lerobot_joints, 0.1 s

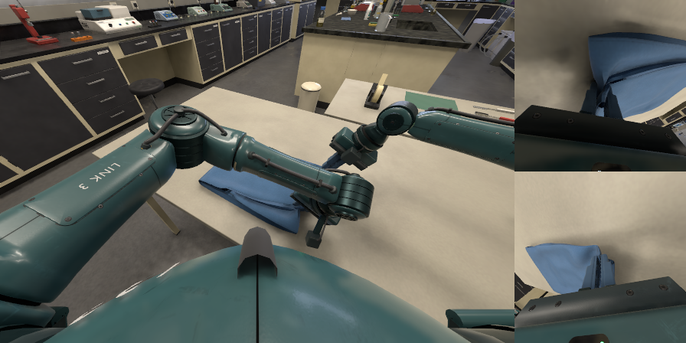R joints 85 62 -92 107 95 -61 -108, 474 -217 68, 18 38 -91, -45 -79 -42, 5. L joints 86 -16 -104 91 64 -95 75, 365 -122 24, 46 17 -87, 48 78 40, 13. Torso joints 325. Base. Head 0 48. Camera 107 0 452, 67 0 -74, 0 -100 0
{"right_j1.pos": 84.7, "right_j2.pos": 62.2, "right_j3.pos": -91.6, "right_j4.pos": 107.1, "right_j5.pos": 94.7, "right_j6.pos": -61.5, "right_j7.pos": -108.0, "right_grip.pos": 5, "left_j1.pos": 86.3, "left_j2.pos": -15.8, "left_j3.pos": -104.5, "left_j4.pos": 91.4, "left_j5.pos": 63.6, "left_j6.pos": -95.4, "left_j7.pos": 74.5, "left_grip.pos": 12, "t1.pos": 325.3, "forward.pos": 0.0, "left.pos": 0.0, "turn_left.pos": 0.0, "pan.pos": 0.0, "tilt.pos": 48.0}

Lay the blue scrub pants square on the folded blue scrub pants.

{"right_j1.pos": 84.8, "right_j2.pos": 62.1, "right_j3.pos": -91.6, "right_j4.pos": 107.0, "right_j5.pos": 94.8, "right_j6.pos": -61.5, "right_j7.pos": -108.1, "right_grip.pos": 7, "left_j1.pos": 86.0, "left_j2.pos": -15.8, "left_j3.pos": -104.9, "left_j4.pos": 91.1, "left_j5.pos": 63.5, "left_j6.pos": -94.9, "left_j7.pos": 74.2, "left_grip.pos": 8, "t1.pos": 324.8, "forward.pos": 0.1, "left.pos": 0.1, "turn_left.pos": 0.0, "pan.pos": 0.1, "tilt.pos": 48.0}
